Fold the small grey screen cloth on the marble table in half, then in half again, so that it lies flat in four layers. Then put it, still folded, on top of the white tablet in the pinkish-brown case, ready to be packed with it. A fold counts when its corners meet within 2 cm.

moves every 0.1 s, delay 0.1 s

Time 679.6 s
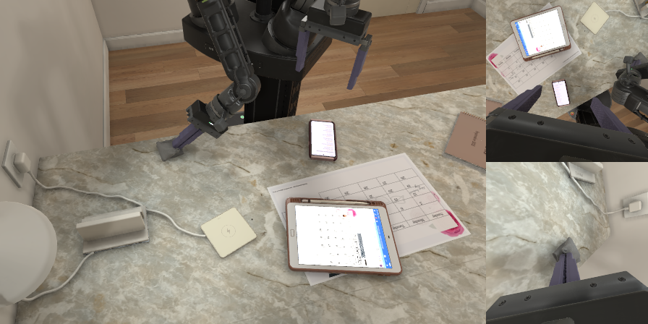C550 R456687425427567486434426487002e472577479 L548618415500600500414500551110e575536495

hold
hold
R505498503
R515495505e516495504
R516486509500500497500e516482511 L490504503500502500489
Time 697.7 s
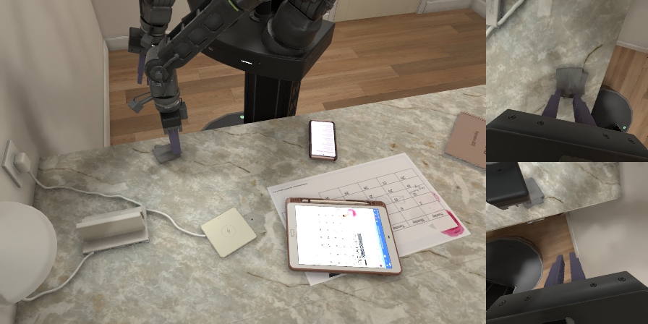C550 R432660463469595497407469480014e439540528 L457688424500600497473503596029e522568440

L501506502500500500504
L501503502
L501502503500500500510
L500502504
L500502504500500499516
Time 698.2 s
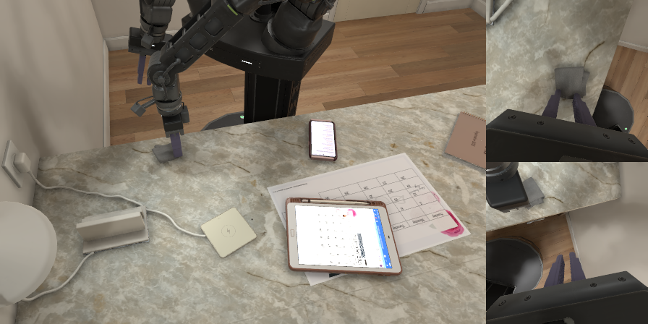C550 R432660463469595497407469480014e439540528 L457691424500600496473503596028e521569440

L500502505
L500502506500500500506
L500502506
L501502505
L501502503
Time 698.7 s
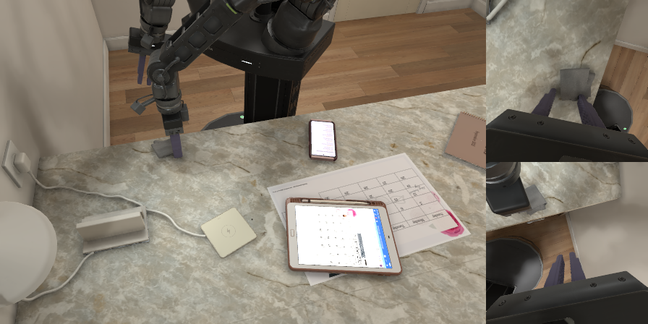C550 R432660463469595497407469480014e439540528 L456690426500600497473503596050e521569441

hold
hold
L501498501
L501493501
L498485500
L494479499500500499496
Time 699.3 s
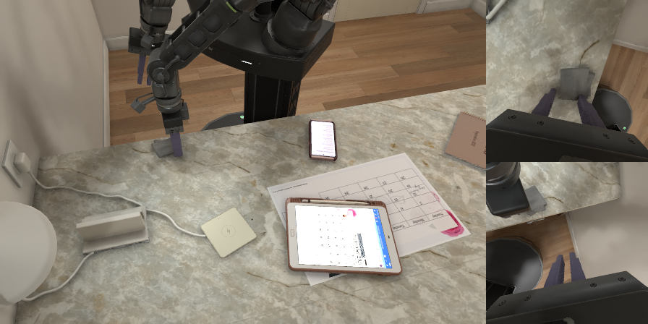C550 R432660463469595497407469480014e439540528 L456689426500600497473503596050e522567441

L486479500501500500500
L479483501503500501500
L485490501
hold
L500499501
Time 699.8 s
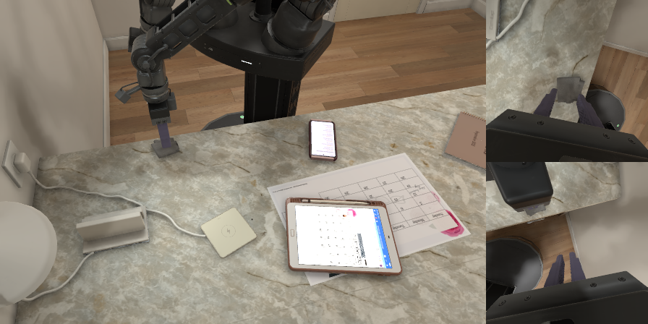C550 R432660463469595497407469480014e439540528 L449681426500600499473501596046e520568442

hold
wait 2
L511504505500500500480
L520509509499500500500
L519514508e506498498
L512518506499500500500e501505496
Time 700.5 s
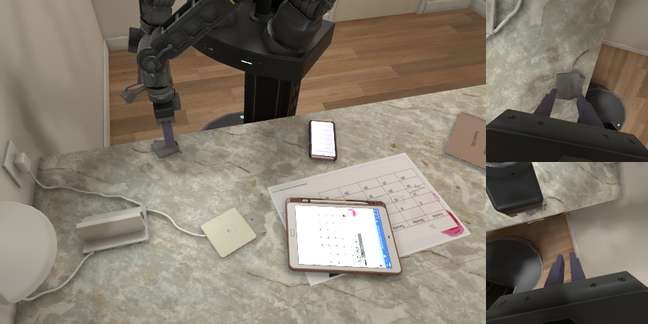C550 R432660463469595497407469480014e439540528 L454683428500600498473501596037e522566442

L506517503
L503513502
L501508501
L501505501500500500504
L500503502
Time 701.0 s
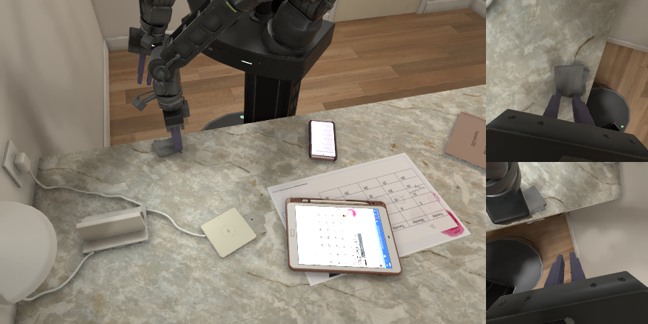C550 R432660463469595497407469480014e439540528 L457690429500600498473502596026e521568441

L500502502500500500508
L500502503
hold
L501502502
L501502502
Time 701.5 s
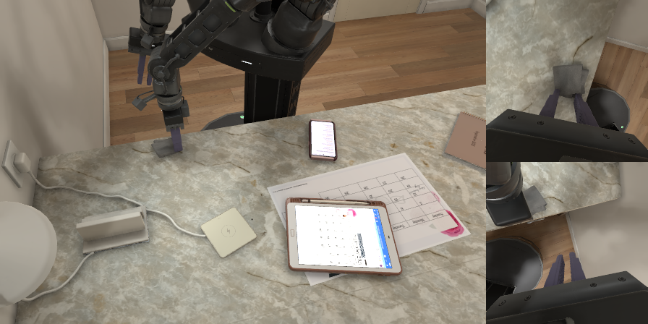C550 R432660463469595497407469480014e439540528 L456691430500600498473502596034e521568441

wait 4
L501502502501500500505
L500502504501500500510
L500502505
L500502505501500500515
L501502504
